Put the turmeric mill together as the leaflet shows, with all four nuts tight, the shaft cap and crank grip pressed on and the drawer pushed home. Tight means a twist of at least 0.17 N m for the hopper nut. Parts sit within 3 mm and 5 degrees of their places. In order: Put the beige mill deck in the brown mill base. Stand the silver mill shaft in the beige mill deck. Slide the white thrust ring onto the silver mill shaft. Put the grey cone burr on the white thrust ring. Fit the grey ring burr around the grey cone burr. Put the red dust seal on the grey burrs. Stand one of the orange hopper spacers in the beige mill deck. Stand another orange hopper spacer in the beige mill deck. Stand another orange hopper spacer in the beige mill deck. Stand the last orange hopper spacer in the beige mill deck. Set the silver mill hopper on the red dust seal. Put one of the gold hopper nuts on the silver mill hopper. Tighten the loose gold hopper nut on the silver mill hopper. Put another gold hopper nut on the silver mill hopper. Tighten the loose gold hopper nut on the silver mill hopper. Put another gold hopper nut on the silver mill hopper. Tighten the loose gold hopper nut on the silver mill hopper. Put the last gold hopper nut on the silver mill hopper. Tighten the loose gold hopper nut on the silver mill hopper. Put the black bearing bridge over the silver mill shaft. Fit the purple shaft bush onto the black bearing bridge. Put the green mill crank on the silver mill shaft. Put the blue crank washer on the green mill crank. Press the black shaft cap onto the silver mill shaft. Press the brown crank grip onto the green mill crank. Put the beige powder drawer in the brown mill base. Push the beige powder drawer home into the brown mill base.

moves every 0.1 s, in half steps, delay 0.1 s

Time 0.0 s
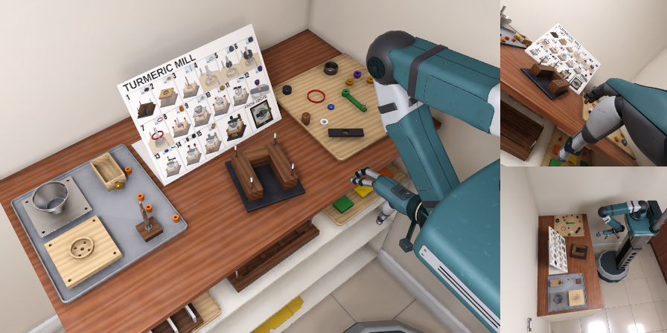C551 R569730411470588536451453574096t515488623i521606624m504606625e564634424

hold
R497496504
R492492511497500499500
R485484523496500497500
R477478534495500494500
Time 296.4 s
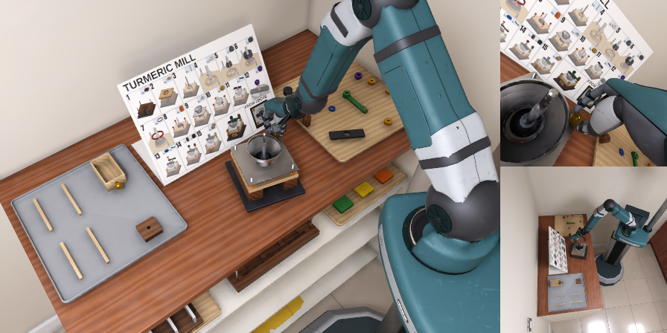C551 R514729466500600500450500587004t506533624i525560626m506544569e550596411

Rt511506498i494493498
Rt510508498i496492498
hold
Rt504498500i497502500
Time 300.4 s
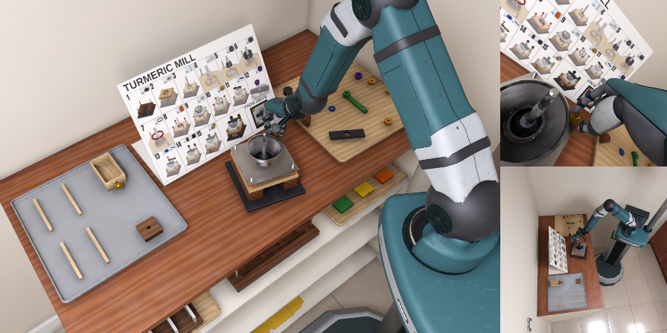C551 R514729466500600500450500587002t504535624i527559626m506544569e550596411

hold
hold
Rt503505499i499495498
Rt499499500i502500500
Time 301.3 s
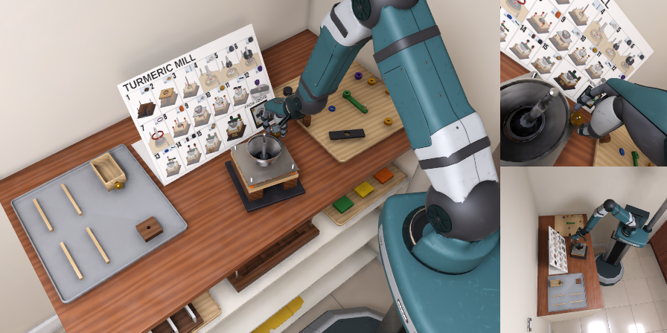C551 R514729466500600500450500587010t504529624i526564625m506544569e550596412

Rt499501500i501499500
Rt502500500i498501500m500500503
Rt504499500i497501500m500500505
Ri493502500m500500505
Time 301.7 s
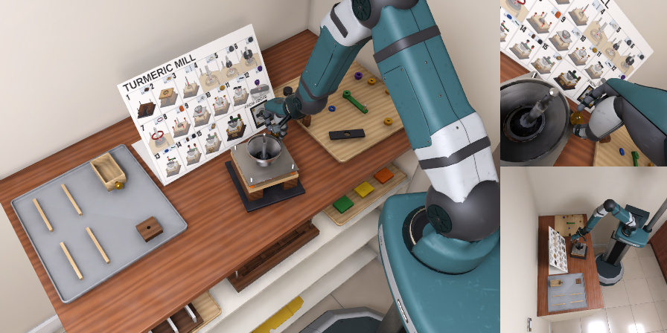C551 R514729466500600500450500587013t509527624i521567626m506544570e550596412

R500502500t504497500i496502500
R500504500i498501500
R500506500
R500506500
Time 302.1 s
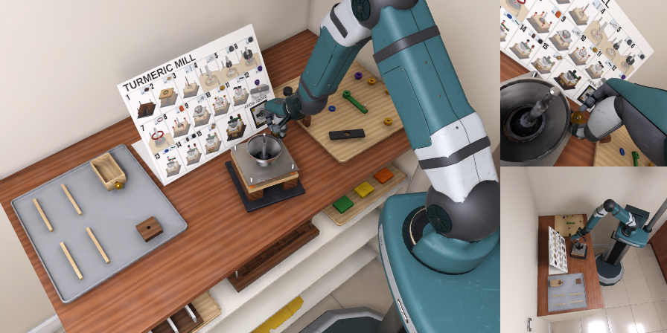C551 R514730466500600500450500587017t515524624i515569626m506544574e550597412

R500504500
R500504500
hold
hold
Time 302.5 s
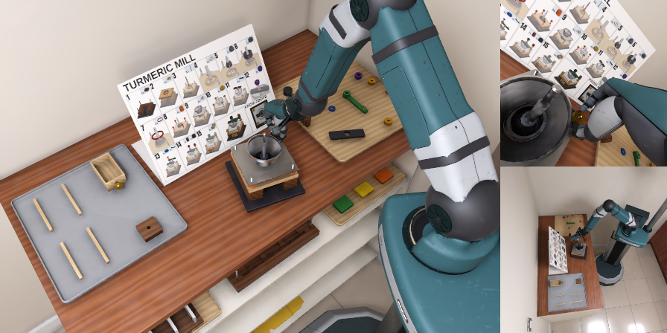C551 R514731466500600500450500587017t515524624i515569626m506544574e549597412

hold
Rt500504500i500494500
hold
Rt500504500i500494499
Rt500504500i500496499
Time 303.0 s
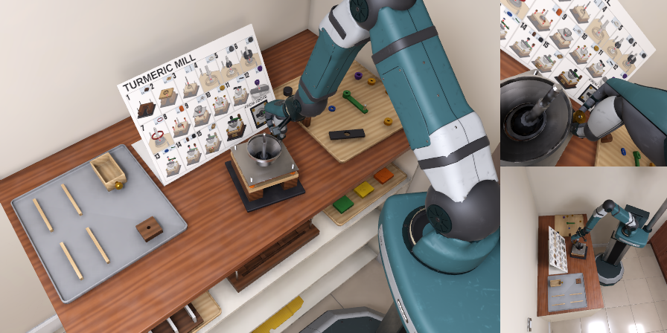C551 R514731466500600500450500587012t515528624i515565626m506544574e549597412

Ri500499499
Rt500502499i500496499
Rt500505498i501492498m500500497
Rt501507498i502489498
Rm500500497
Rm500500497
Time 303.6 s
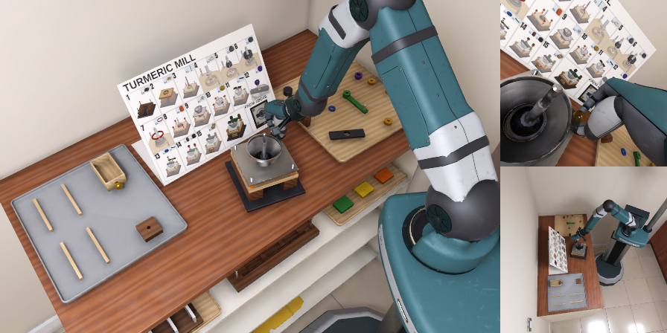C551 R514731466500600500450500587010t515529624i516563626m507544571e549597412

Rm500500497
Ri501491497m500500497
Rm500500497
hold
Rm500500497
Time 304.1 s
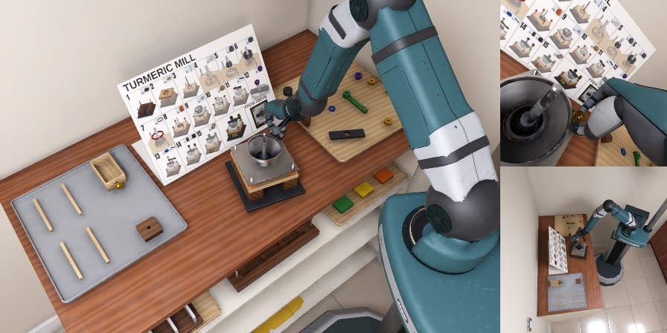C551 R514731466500600500450500587010t515529624i515563625m507544566e549597412

hold
Rm500500497
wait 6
Rt501504499i501496499m500500501
Rt500496500i500504500m500500502
Rt498495500i501505500m500500503
Rt493497500i506502500m500500503
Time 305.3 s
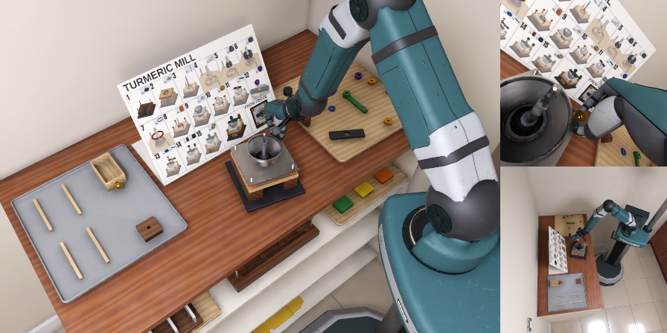C551 R514731466500600500450500587012t515527624i516565625m507544565e549597412

Rt488502500i512498500m500500503
Rt486506500i514494500
Rt490508500i510492500m500500502
Rt497509500i502492499
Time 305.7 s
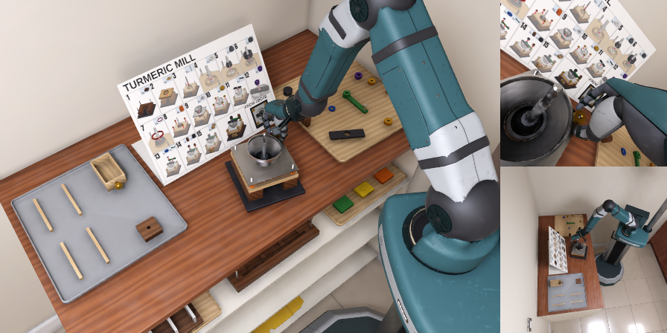C551 R514731466500600500450500587011t502528624i529564626m507544568e549597412

Rt505510499i496490498
Rt508511499i493489497m500500501
Rt509506500i495492498
Ri495493498
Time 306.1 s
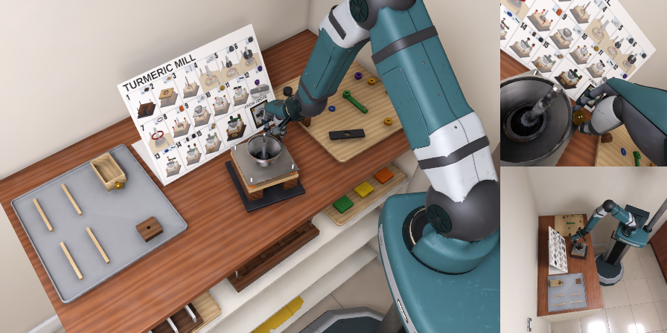C551 R514731466500600500450500587001t502535624i528558625m507544569e549597412

Rt509505499i495493497
Rt510505498i494493497m500500501
Rt511505497i494493496
Rt512507497i494492496
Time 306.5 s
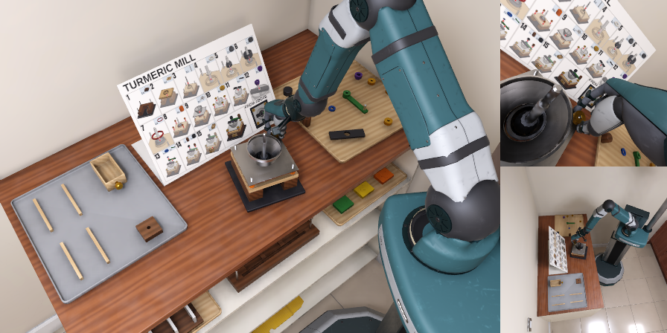C551 R514731466500600500450500587005t505532624i525560626m507544570e549597412

Rt512508497i494491496
Ri495491497
Rt509510497
Rt504499500i498501500
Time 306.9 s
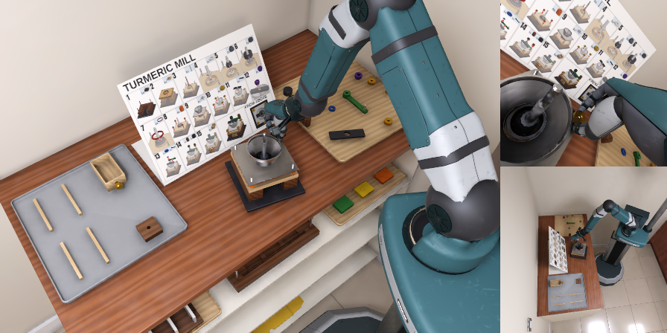C551 R514731466500600500450500587010t513529624i517563625m507544571e549597413

Rt503496500i499504500
Rt501495500i499504500
Rt496497500i503502500
Rt489500500i510499500
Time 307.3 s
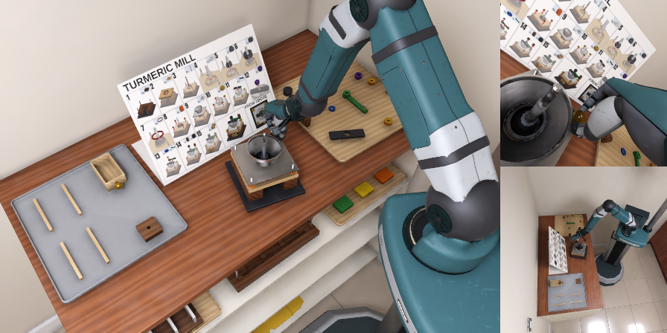C551 R514731466500600500450500587015t516525624i515567626m507544571e549597412

Rt484505500i514495500
Rt486508500i513493500
Rt493509499i506492499
Rt503510499i499490498
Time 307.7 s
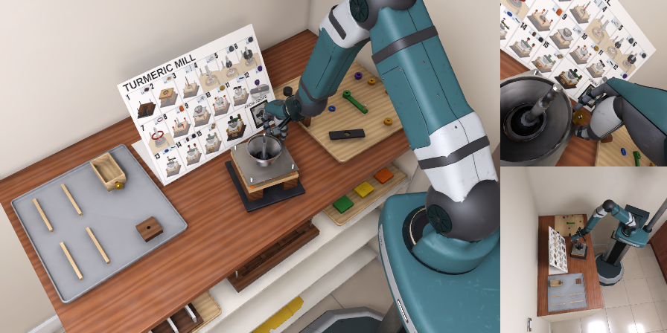C551 R514731466500600500450500587009t500529624i530562626m507544571e549597412

Rt508511499i494489497
Rt510507500
Ri495493498
Rt509505499i495493497
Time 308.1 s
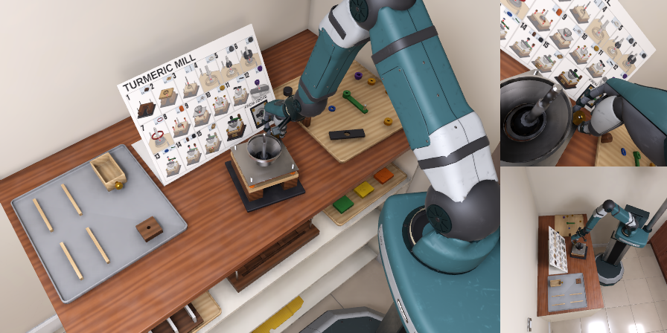C551 R514731466500600500450500587001t503535624i528557625m507544571e549597412

Rt509505498i494493497
Rt510505498i493493497
Rt511506498i493493497
Rt511507498i494492497
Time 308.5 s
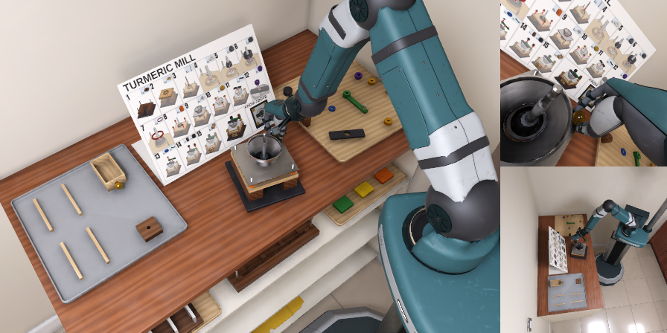C551 R514731466500600500450500587006t507532624i523561626m507544571e549597412

Rt510509497i495491497
Rt509510497
Rt504499500i497500500
Rt502497500i498503500
